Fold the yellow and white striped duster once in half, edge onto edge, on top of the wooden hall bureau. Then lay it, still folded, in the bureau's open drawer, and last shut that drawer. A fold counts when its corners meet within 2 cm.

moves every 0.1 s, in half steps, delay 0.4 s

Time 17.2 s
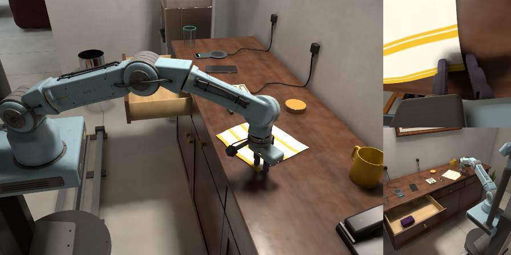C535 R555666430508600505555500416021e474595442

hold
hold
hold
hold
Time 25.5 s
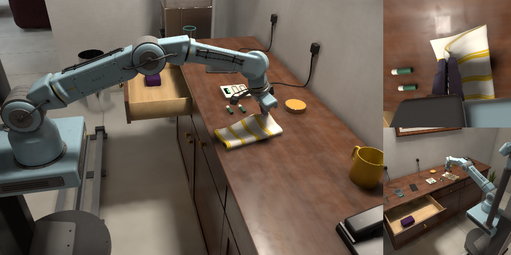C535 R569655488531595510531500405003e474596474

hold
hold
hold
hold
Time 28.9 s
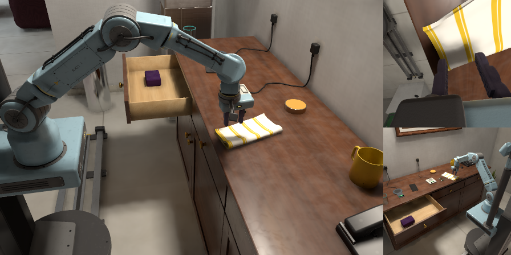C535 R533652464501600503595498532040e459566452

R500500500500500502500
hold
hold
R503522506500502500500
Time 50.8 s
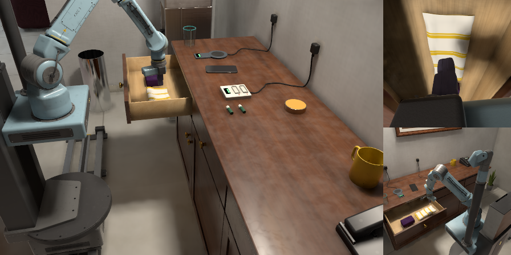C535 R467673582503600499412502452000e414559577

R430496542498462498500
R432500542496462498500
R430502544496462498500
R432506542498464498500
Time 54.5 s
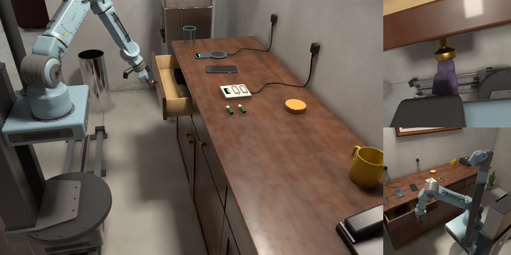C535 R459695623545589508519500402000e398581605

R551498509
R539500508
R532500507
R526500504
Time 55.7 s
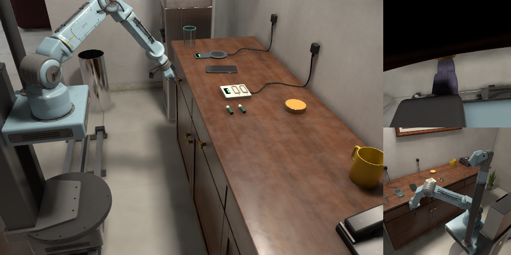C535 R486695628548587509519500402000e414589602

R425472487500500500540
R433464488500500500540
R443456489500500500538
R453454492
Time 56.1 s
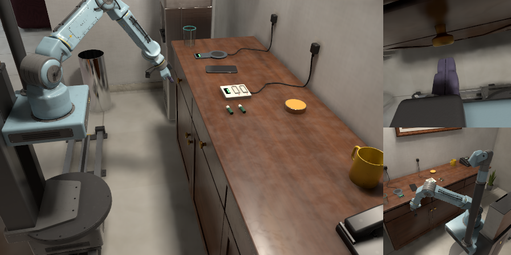C535 R478693626549587509519500402009e407584604

R463456493
R478474496
R492490497
hold
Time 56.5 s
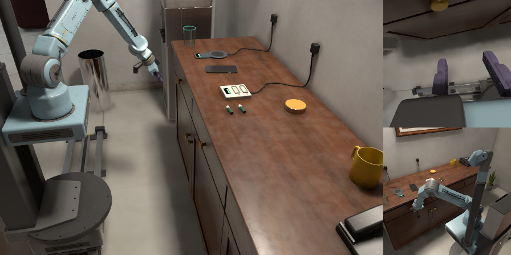C535 R465684624549586510519500402060e395574602

hold
hold
hold
hold
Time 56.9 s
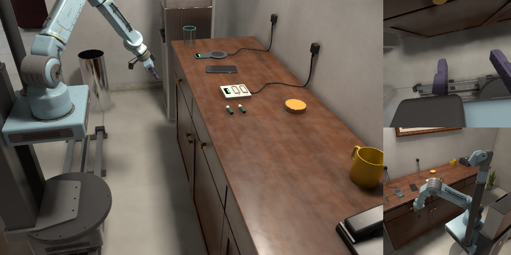C535 R462680623549587510519500402060e392571601

hold
hold
hold
hold
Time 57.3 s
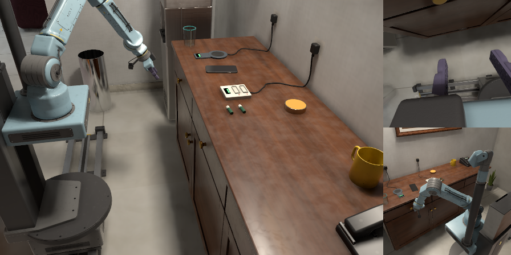C535 R462680623549587510519500402060e392571601

hold
hold
hold
hold
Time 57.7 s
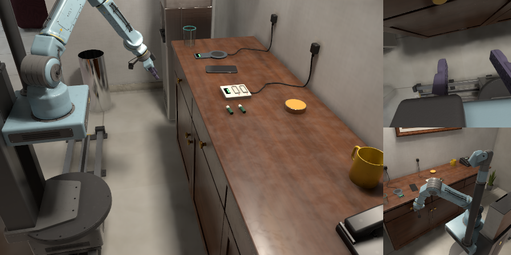C535 R462680623549587510519500402060e392571601

done
